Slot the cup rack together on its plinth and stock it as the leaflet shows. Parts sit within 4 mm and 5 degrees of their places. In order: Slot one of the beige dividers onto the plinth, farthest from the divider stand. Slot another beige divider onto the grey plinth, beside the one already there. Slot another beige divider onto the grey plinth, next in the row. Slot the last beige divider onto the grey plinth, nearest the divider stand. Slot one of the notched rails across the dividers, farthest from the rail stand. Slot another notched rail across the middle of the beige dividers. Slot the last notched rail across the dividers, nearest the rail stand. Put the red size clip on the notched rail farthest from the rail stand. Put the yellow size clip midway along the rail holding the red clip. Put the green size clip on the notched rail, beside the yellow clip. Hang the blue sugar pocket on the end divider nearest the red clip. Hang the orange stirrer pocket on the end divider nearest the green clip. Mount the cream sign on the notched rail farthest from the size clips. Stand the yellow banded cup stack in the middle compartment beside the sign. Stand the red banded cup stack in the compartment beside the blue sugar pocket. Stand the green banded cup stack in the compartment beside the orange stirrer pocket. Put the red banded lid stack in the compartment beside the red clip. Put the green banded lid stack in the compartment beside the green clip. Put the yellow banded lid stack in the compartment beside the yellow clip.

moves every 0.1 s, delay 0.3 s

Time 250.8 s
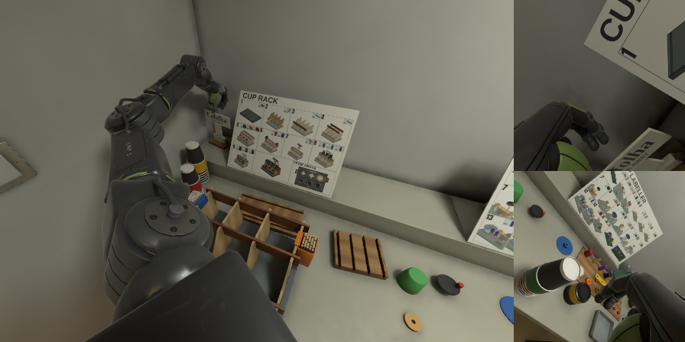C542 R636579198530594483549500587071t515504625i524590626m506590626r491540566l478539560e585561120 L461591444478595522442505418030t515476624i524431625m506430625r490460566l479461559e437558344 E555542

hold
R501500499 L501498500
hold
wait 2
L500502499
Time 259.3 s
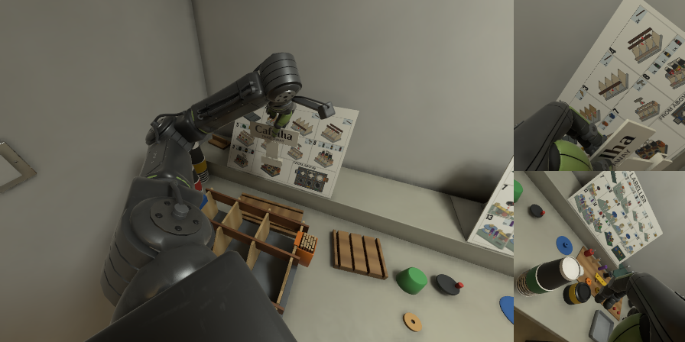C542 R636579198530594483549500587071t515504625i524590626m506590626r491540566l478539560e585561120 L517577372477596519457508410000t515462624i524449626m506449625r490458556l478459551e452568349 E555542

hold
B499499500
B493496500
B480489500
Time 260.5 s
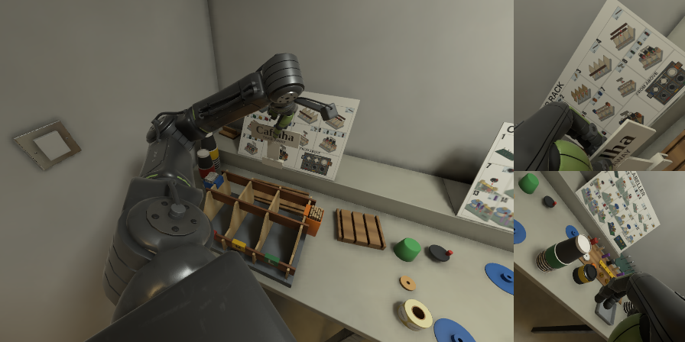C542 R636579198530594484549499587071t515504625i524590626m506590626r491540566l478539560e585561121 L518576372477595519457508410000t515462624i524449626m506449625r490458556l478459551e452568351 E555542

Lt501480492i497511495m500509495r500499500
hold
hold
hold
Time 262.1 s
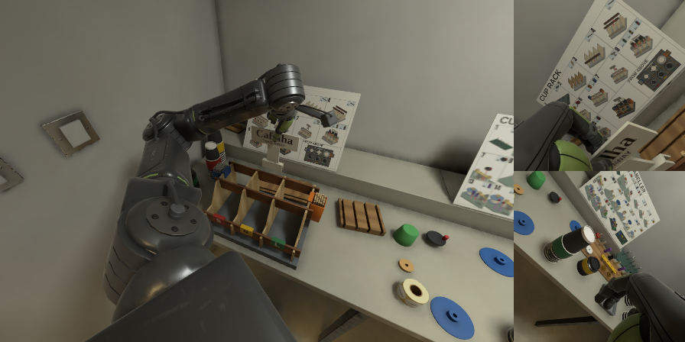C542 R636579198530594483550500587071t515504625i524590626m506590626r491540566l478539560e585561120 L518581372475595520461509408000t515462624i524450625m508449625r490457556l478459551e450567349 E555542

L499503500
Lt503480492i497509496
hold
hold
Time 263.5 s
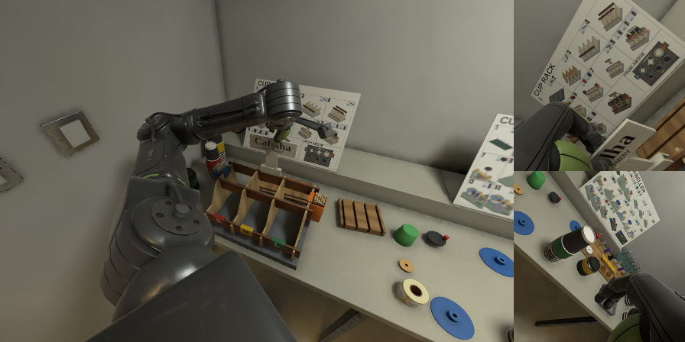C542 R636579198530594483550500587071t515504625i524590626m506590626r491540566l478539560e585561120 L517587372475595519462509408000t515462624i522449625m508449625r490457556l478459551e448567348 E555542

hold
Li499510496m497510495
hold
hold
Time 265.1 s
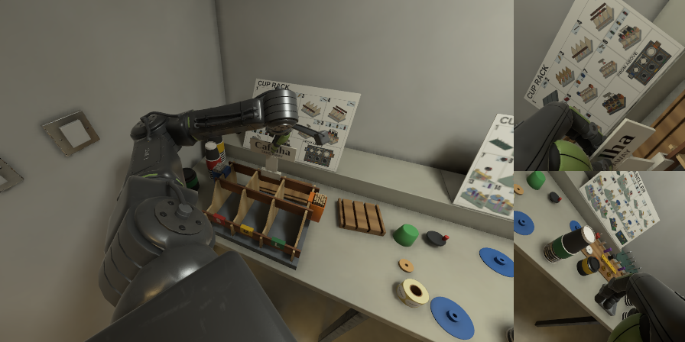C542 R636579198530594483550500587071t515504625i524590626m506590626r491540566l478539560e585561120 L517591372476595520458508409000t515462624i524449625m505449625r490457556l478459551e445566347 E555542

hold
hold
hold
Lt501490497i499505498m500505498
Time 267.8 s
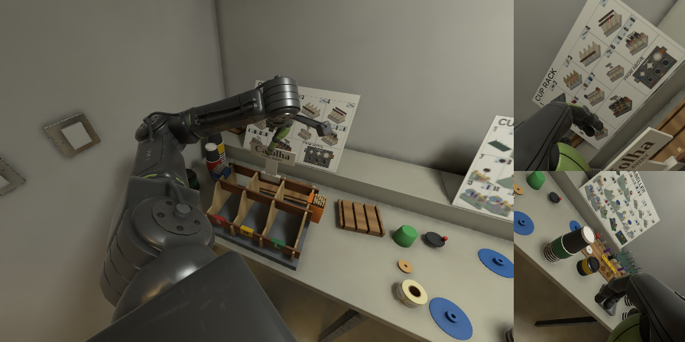C542 R636580198530594483550500587071t515504625i524590626m506590626r491540566l478539560e584561120 L517584372476595520458508409078t514500624i524407625m506407625r490460566l478461559e447566348 E555542

L471506530500502502500e464474482
L469506533500502502500
L468505534500502502500
L468504534500503502500e478477481
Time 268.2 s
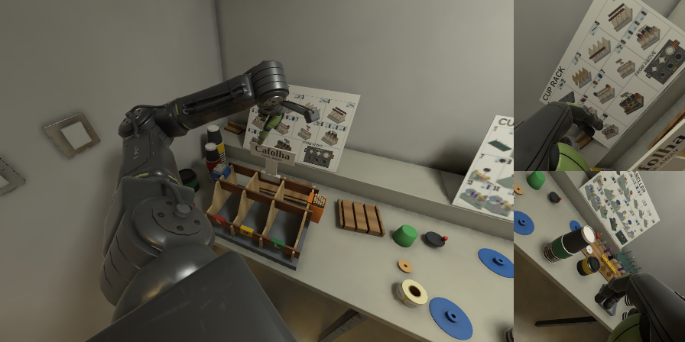C542 R636580198530594483550500587071t515504625i524590626m506590626r491540566l478539560e584561120 L510581380474594520456507410078t514500624i523407625m506407625r490460566l478461559e439560345 E555542

L469505535500503502500
L470505536500502502500
L469505536501502502500
L469507535501503502500
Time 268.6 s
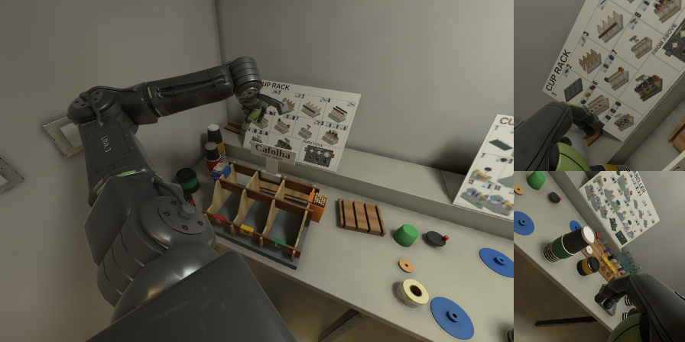C542 R636579198530594483550500587071t515504625i524590626m506590626r491540566l478539560e585561120 L497582394471594521453505412078t514500624i523407625m506407625r490460566l478461559e428548337 E555542

L468507534500503502500
L468506534500502502500
L468506534500502502500
L470507533501503502500
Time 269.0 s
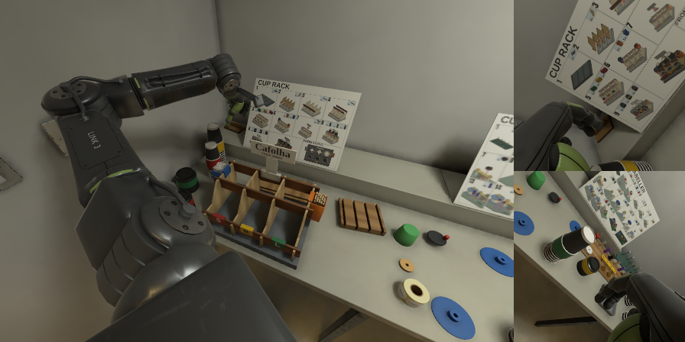C542 R636578198530594483549500587071t515504625i524590626m506590626r491540566l478539560e585561120 L483585409469593522449503414078t514500624i523407625m506407625r490460566l478461559e424543333 E555542

L471506531501503502500
L473506529500502502500
L479509523500501502500
L486512517501501502500
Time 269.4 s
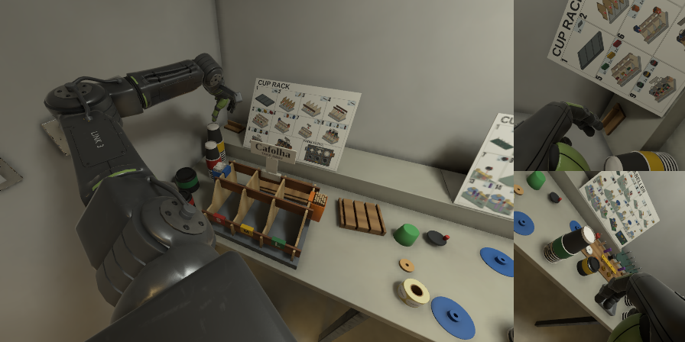C542 R636578198530594483550500587071t515504625i524590626m506590626r491540566l478539560e585561120 L471587422467592522447501415078t514500624i523407625m506407625r490460566l478461559e425544334 E555542

L490515512
L492517509
L493518508
L495517507
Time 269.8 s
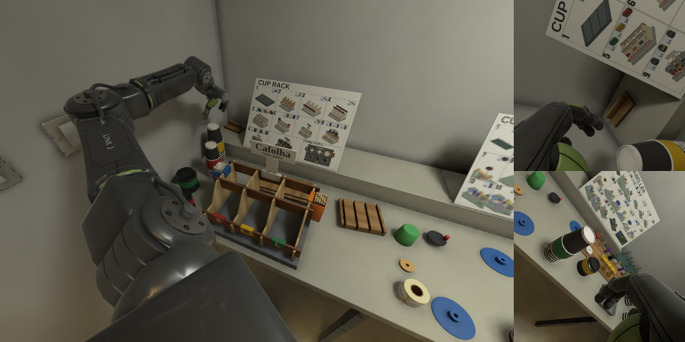C542 R636578198530594483550500587071t515504625i524590626m506590626r491540566l478539560e585561120 L459592434465591523444500417078t514500624i523407625m506407625r490460566l478461559e428549337 E555542

L496513505
L498508503
hold
L500500499
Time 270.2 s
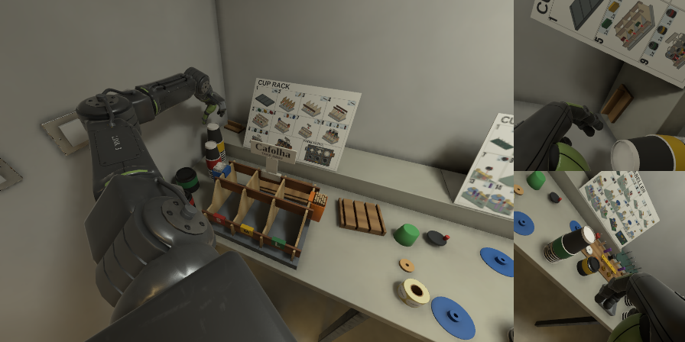C542 R636578198530594483550500587071t515504625i524590626m506590626r491540566l478539560e585561120 L456599438465591523444500417078t514500624i523407625m506407625r490460566l478461559e430551339 E555542

hold
hold
hold
hold
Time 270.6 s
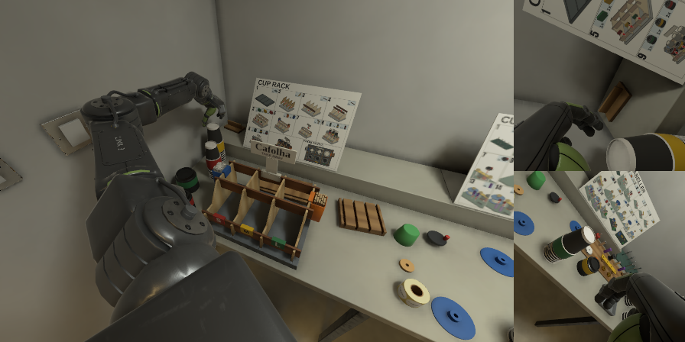C542 R636578198530594483550500587071t515504625i524590626m506590626r491540566l478539560e585561120 L455603439465591524444500417078t514500624i523407625m506407625r490460566l478461559e431552339 E555542

L501499499
L502498499
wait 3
L501502499
L501505499
L500511499
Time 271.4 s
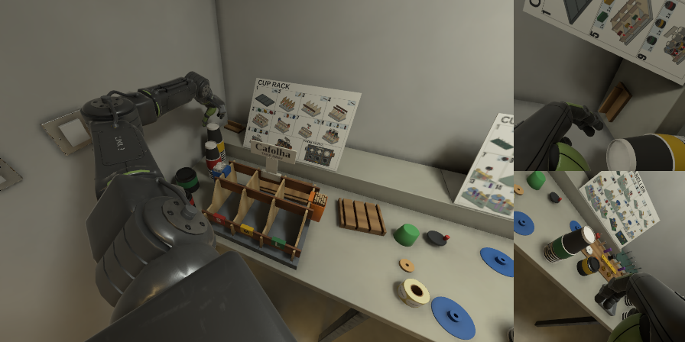C542 R636578198530594483550500587071t515504625i524590626m506590626r491540566l478539560e585561120 L456603439465591524444500417078t514500624i523407625m506407625r490460566l478461559e431552339 E555542

L500515499
L500517499
L500516499
L499512499
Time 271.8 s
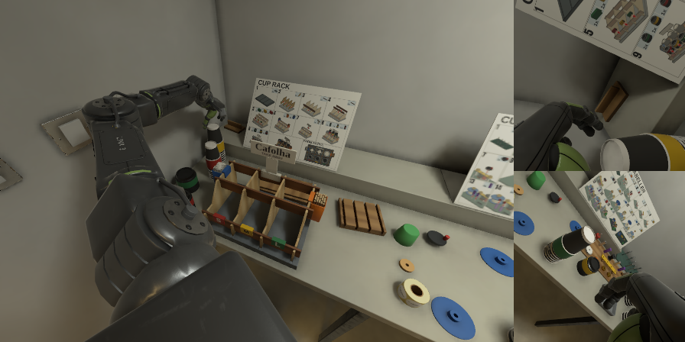C542 R636578198530594483550500587071t515504625i524590626m506590626r491540566l478539560e585561120 L456606439465591524444500417078t514500624i523407625m506407625r490460566l478461559e431553339 E555542

L499508498
L500503498
hold
hold
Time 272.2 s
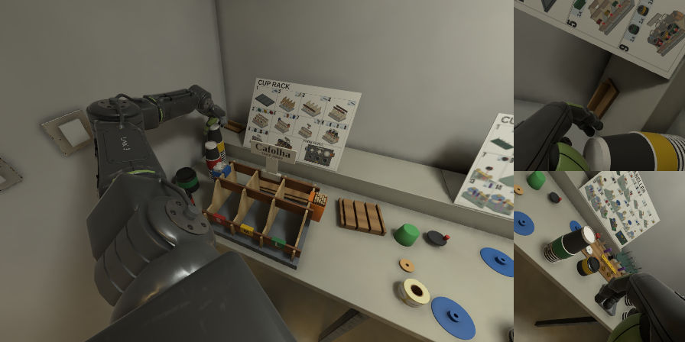C542 R636578198530594483550500587071t515504625i524590626m506590626r491540566l478539560e585561120 L456613439465591524444500417078t514500624i523407625m506407625r490460566l478461559e431554340 E555542

Lt501493500i500506500m500505500
hold
Lt500493500i500506500m500505500
Lt500494500i500506500m500505500
Lt500494500i500506500m500505500
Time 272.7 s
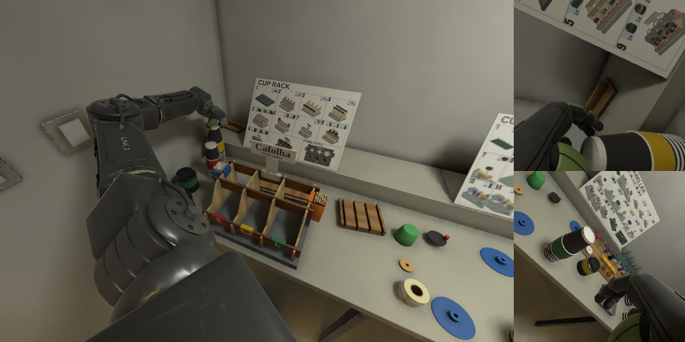C542 R636578198530594483550500587071t515504625i524590626m506590626r491540566l478539560e585561120 L455614439465591524444500417072t515496624i523410625m506410625r490460566l478461559e431553340 E555542

Lt500495500i500505500m500505500
Lt500496500i500505500m500505500
Lt500496500i500505500m500505500
Lt500501500i500499500m500505500
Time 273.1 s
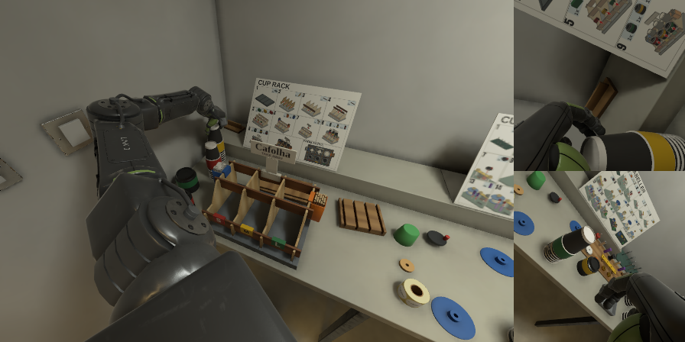C542 R636578198530594483550500587071t515504625i524590626m506590626r491540566l478539560e585561120 L455614439465591524444500417057t515489624i523418625m506416625r490460566l478461559e431553340 E555542

Lt500500501i500501500m500500501
Lt500491500i500504500m500502500r500500499
Lt501482498i499509499m500506498r500500497l500500497
Lt502477496i499511499m500510497l501500497
Lr500500497
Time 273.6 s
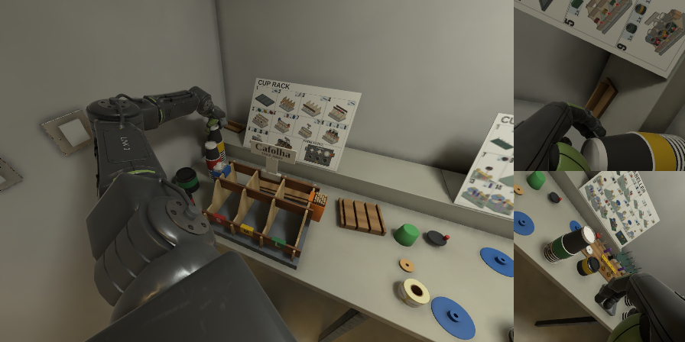C542 R636578198530594483550500587071t515504625i524590626m506590626r491540566l478539560e585561120 L455614439465591524444500417054t515489624i524419625m506420625r490460566l478461559e431553340 E555542

Lt502478496i499513499m500512498r500500497l501499498
Li499513498l501499498
Lr500500497l500500498
Lt501478496r500499497l500500498
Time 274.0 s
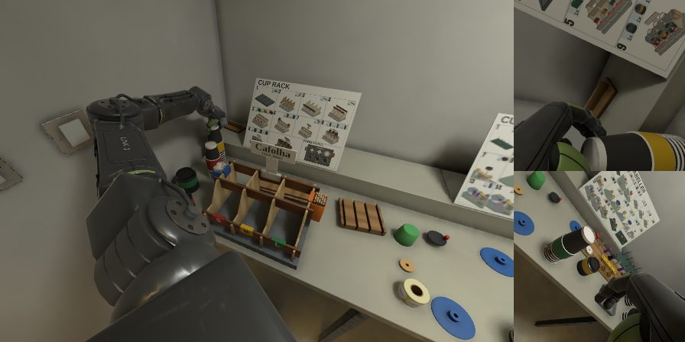C542 R636578198530594483550500587071t515504625i524590626m506590626r491540566l478539560e585561120 L455614439465591524444500417049t515485624i524421625m507421625r490460562l479460556e431553340 E555542

hold
L500497499r500499498l500499498
L500494499
L500488499
L500481498r500499499l500499499
L501474498
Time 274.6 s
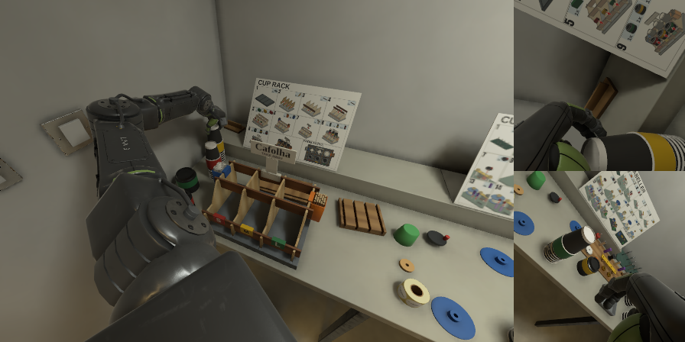C542 R636578198530594483550500587071t515504625i524590626m506590626r491540566l478539560e585561120 L455613439465591524444500417049t515485625i524422625m507421625r490459558l479459552e431553340 E555542

L501469498
L500467497r499499499
L500466497
L500465496
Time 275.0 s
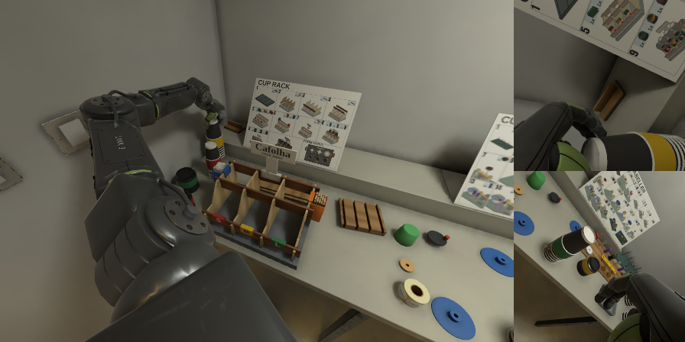C542 R636578198530594483550500587071t515504625i524590626m506590626r491540566l478539560e585561120 L456605438465591524444500417049t515485625i524422625m507421625r490458557l478458551e430552339 E555542

L500464497
L500459497
L501454495
L502452491500501500500
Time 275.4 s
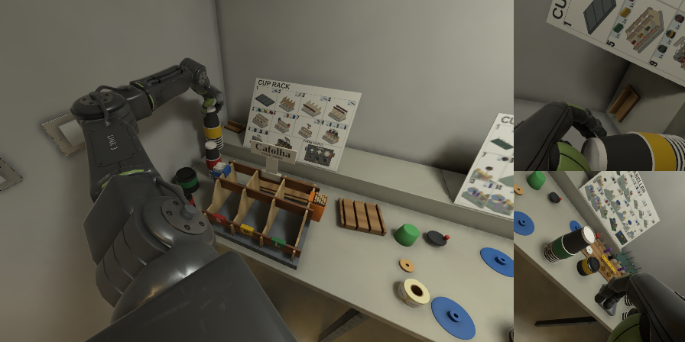C542 R636578198530594483550500587071t515504625i524590626m506590626r491540566l478539560e585561120 L455591437465591524444500417049t515485625i524422625m507422625r489457556l478458551e429550338 E555542

L503454486500503500500
L506463477500507500500
L509479465500512501500
L510492455500515501500
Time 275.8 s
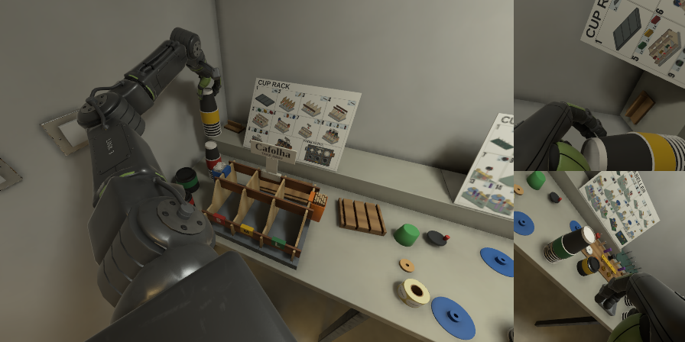C542 R636578198530594483550500587071t515504625i524590626m506590626r491540566l478539560e585561120 L456572435466591524443500418049t515485625i524422625m507422625r489457556l478458551e430551339 E555542

L511498451499516499500
L512500452499517499500
L512502453499517499500t503478495
L512502454499516499500
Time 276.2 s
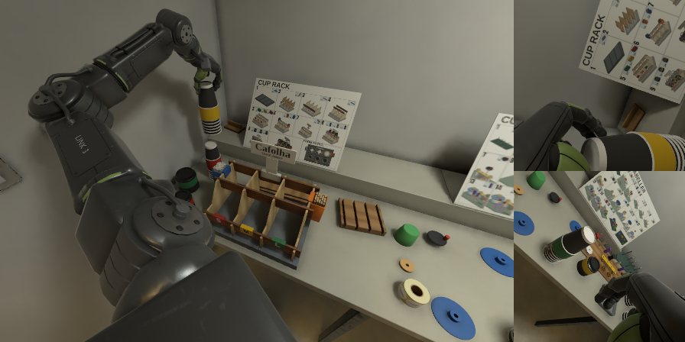C542 R636578198530594483550500587071t515504625i524590626m506590626r491540566l478539560e585561120 L459564420469590530429500429048t515485625i524422625m507422625r489457556l478458551e422543330 E555542

L513502454499516499500
L514501454499517500500
L513499455499517500500
L514498457499517500500
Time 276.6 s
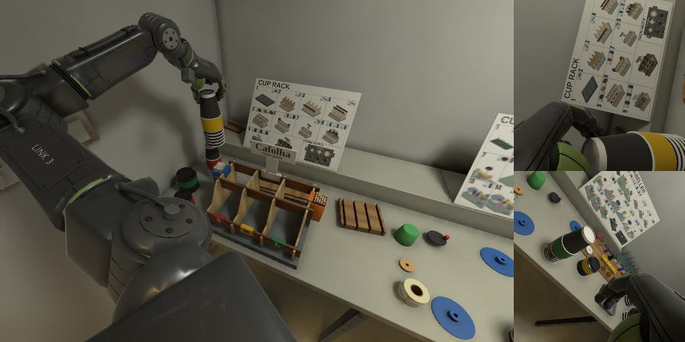C542 R636578198530594483550500587071t515504625i524590626m506590626r491540566l478539560e585561120 L465565401478590537414500448048t516485624i524422625m507422625r489457556l478458551e412539316 E555542

L516499461498516499500
L519500465498516499500
L522502470499517500500t500478496m499510497
L524503475499517500500
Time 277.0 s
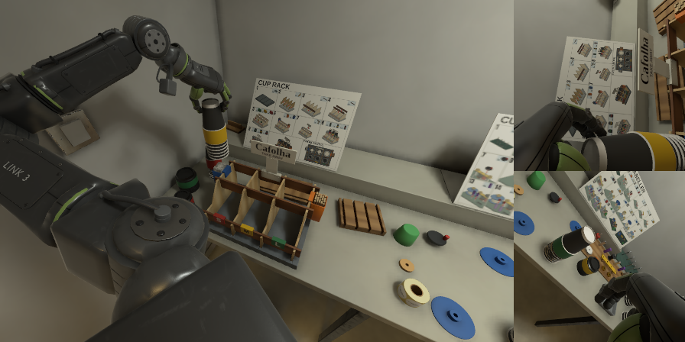C542 R636578198530594483550500587071t515504625i524590626m506590626r491540566l478539560e585561120 L471564382487590541404500471048t516485624i524422625m507422625r489457556l478458551e406541307 E555542

L527503480499517500500
L528503483499516500500
L528503485500516500500
L528502486500516500500
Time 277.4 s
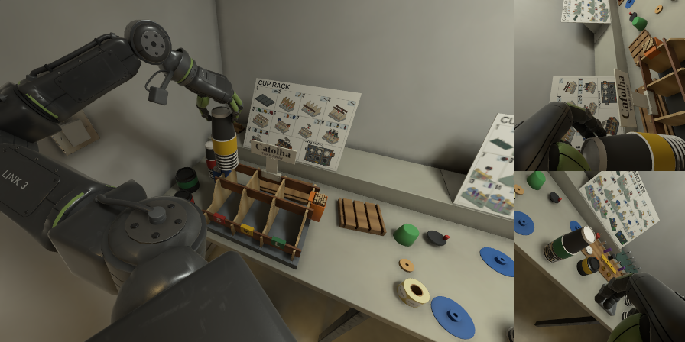C542 R636578198530594483550500587071t515504625i524590626m506590626r491540566l478539560e585561120 L479565371496591542400500492048t516485624i524422625m506422625r489457556l478458551e405544305 E555542

L528502486499516500500
L527502486499516500500
L524503488500514500500
L521504490500511500500
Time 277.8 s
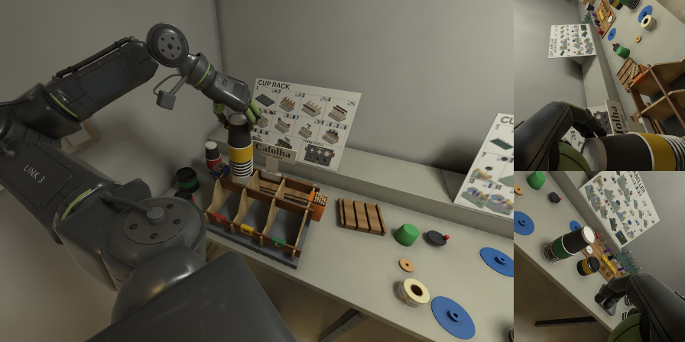C542 R636578198530594483550500587071t515504625i524590626m506590626r491540566l478539560e585561120 L492566364508591542402499519048t515485624i524422625m506422625r489457556l478458551e407547312 E555542

L519504493500508500500
L518505497500506500500
L517507501
L514508502
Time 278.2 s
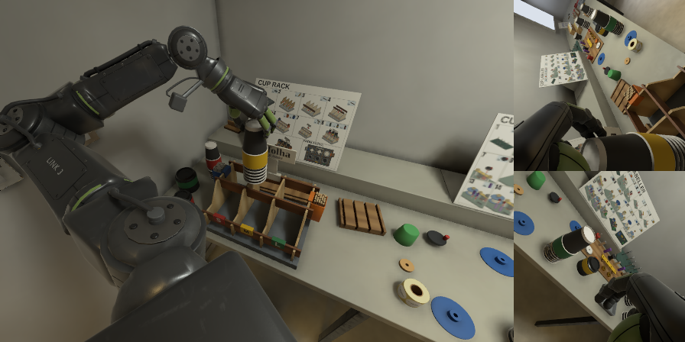C542 R636578198530594483550500587071t515504625i524590626m506590626r491540566l478539560e585561120 L501568359514591539407499536048t515485624i524422625m506422625r489457556l478458551e412548320 E555542

L510506502
L506503501
hold
hold
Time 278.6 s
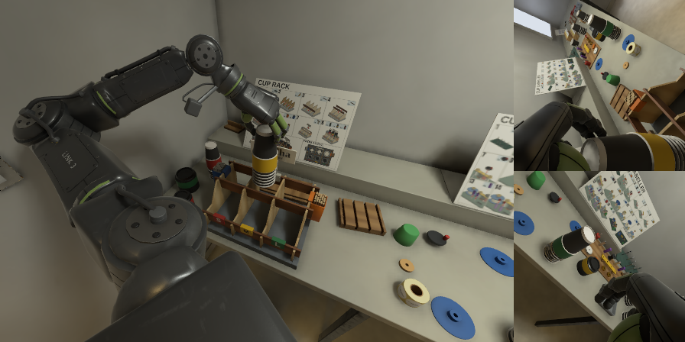C542 R636578198530594483550500587071t515504625i524590626m506590626r491540566l478539560e585561120 L509571359516591538409499541048t515485624i524422625m506422625r489457556l478458551e415549325 E555542

hold
hold
hold
L500499501
hold
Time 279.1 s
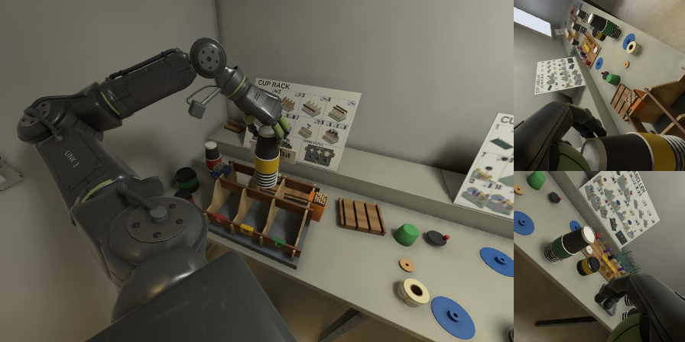C542 R636578198530594483550500587071t515504625i524590626m506590626r491540566l478539560e585561120 L510572359516591538409499541048t515485624i524422625m506422625r489457556l478458551e416549326 E555542

hold
hold
L500502500
L499506501
L499510501500500499500
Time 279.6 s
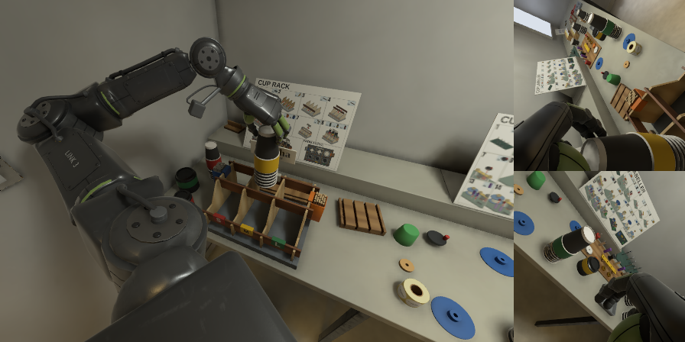C542 R636578198530594483550500587071t515504625i524590626m506590626r491540566l478539560e585561120 L510572360516591538409499541048t515485624i524422625m506422625r489457556l478458551e416549326 E555542

L500514501
L500518501
L501521500
L501522499
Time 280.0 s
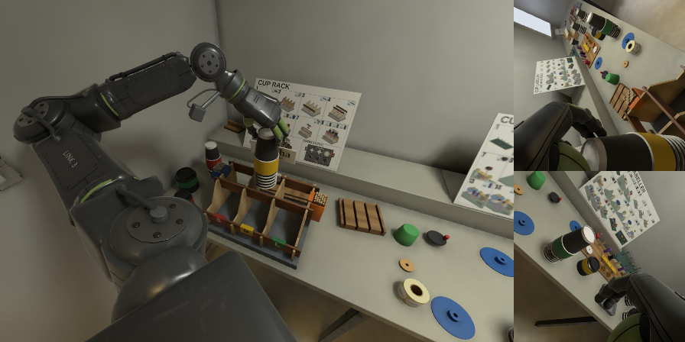C542 R636578198530594483550500587071t515504625i524590626m506590626r491540566l478539560e585561120 L510575360517591538409500541048t515485624i524422625m506422625r489457556l478458551e415549325 E555542

L500521500
L499521500
L499521499
L500521499
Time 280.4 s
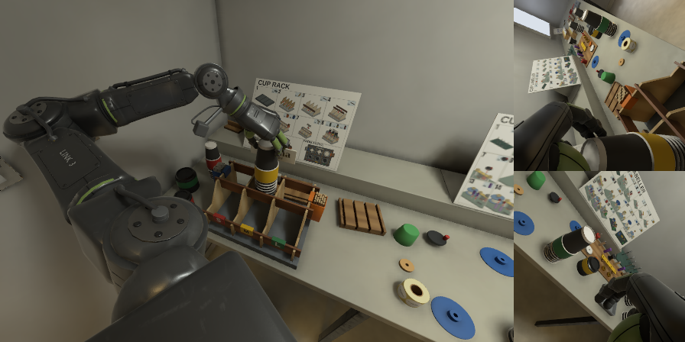C542 R636578198530594483550500587071t515504625i524590626m506590626r491540566l478539560e585561120 L510584360517591538409500541048t515485624i524422625m506422625r489457556l478458551e414548323 E555542

L500521500
L500520500
L500518500
L500514500
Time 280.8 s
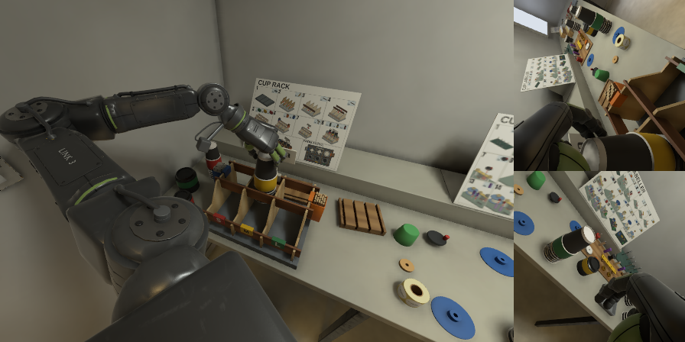C542 R636578198530594483550500587071t515504625i524590626m506590626r491540566l478539560e585561120 L510593360517591538409500541048t515485624i524422625m506422625r489457556l478458551e413547322 E555542

L500510500
L501508500
L501508500
L501508500
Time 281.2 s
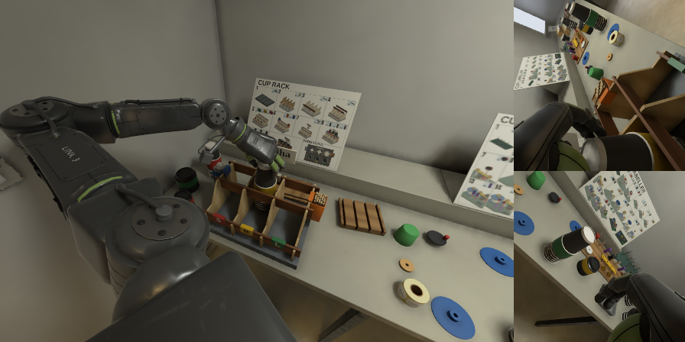C542 R636578198530594483550500587071t515504625i524590626m506590626r491540566l478539560e585561120 L509601360517591538409500541048t515485624i524422625m506422625r489457556l478458551e414547322 E555542

L500508500
L501506500
L501505500
L500503500
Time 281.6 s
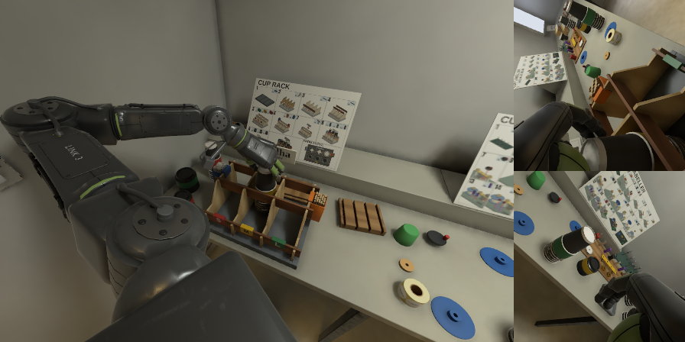C542 R636578198530594483550500587071t515504625i524590626m506590626r491540566l478539560e585561120 L510605360517591538409500541048t515485624i524422625m506422625r489457556l478458551e414547323 E555542

hold
hold
Lt500489499i499506500m500505499
Lt501500500i500500501m500501500
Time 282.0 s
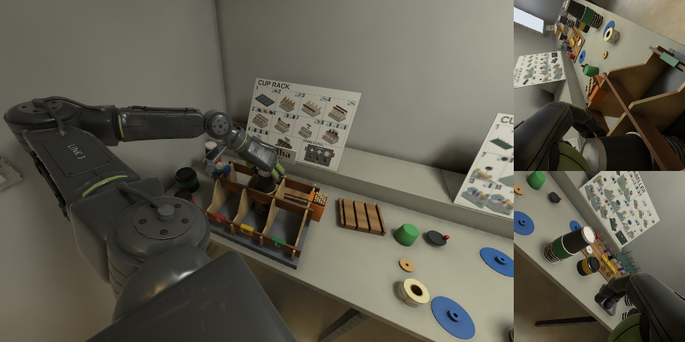C542 R636578198530594483550500587071t515504625i524590626m506590626r491540566l478539560e585561120 L510607360517591538409500541048t515485624i524422625m506422625r489457556l478458551e414547323 E555542

Lt500502500i500498500m500498500
Lt500504500i500496500m500496500
Lt500510500i500490499m500489500r500501502l500501501
Lt500511500i500488500m500488500r501503503l501502505
Lt500507500i500492500m500492500r500502506l500501503
Lr500501504l501502503
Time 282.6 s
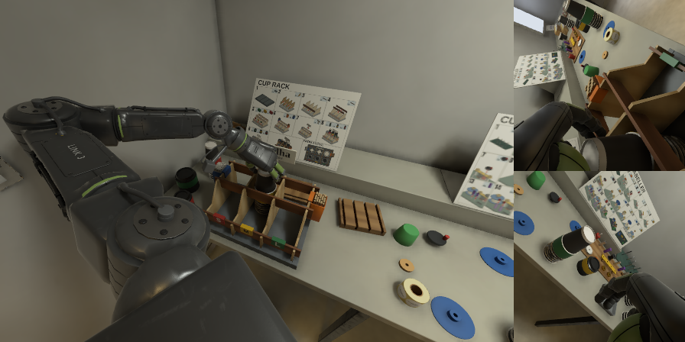C542 R636578198530594483550500587071t515504625i524590626m506590626r491540566l478539560e585561120 L510607360517591538409500541054t515488624i524419626m506420625r489457556l478458551e414547323 E555542

Ll501502503
Li500501500r500500502
Lr500500502l500500502
Lr500500502
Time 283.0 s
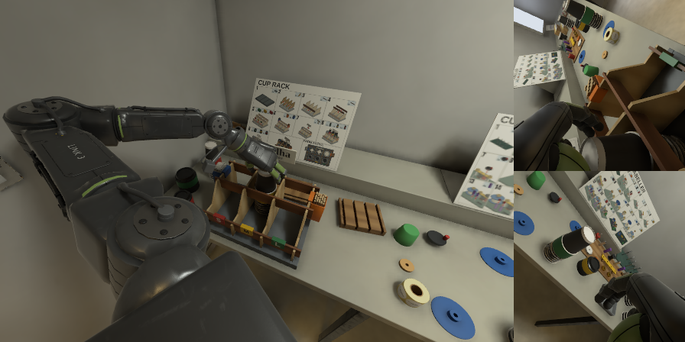C542 R636578198530594483550500587071t515504625i524590626m506590626r491540566l478539560e585561120 L510607360517591538409500541074t515498624i524409626m506409625r490460561l478460555e414547323 E555542

Lr500500502l500500501
Lr500500502l500500502
hold
L500498500
L500495500
L500490500
L500485499e498503498
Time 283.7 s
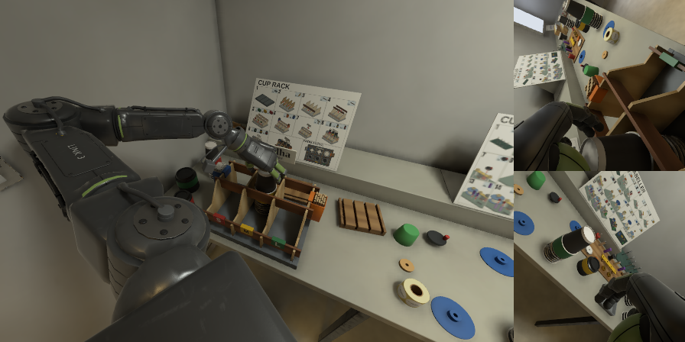C542 R636578198530594483550500587071t515504625i524590626m506590626r491540566l478539560e585561120 L510607360517591538409500541074t515498624i524409626m506409625r490460566l478461560e414547323 E555542

L499480499
L499478500
L495479501499499500500
L490481504499498500500
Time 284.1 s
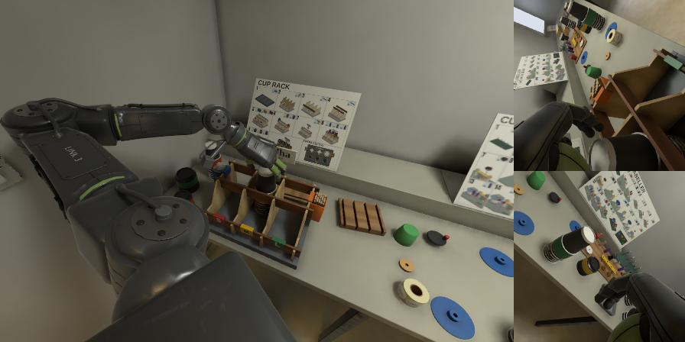C542 R636578198530594483550500587071t515504625i524590626m506590626r491540566l478539560e585561120 L509603360517591538409500541074t515498624i524410626m506409625r490460566l478461560e414548323 E555542

L482486509500496500500
L474493513500495500500
L466498517500494500500
L462499521500493500500
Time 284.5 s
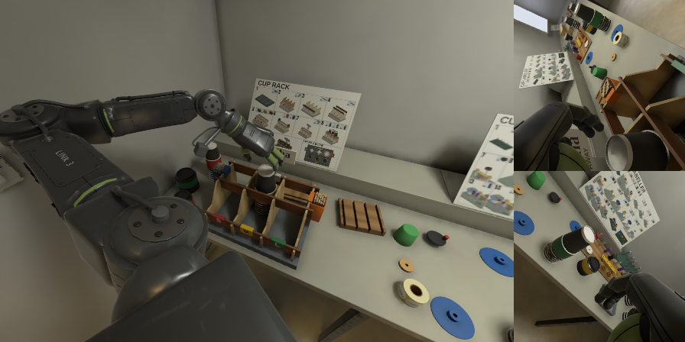C542 R636578198530594483550500587071t515504625i524590626m506590626r491540566l478539560e585561120 L506594361517591538408501539074t515498624i524409626m506409625r490460566l478461560e412548320 E555542

L460500522500492501500
L459500521500491501500
L460500522500491500500
L462501525500490500500
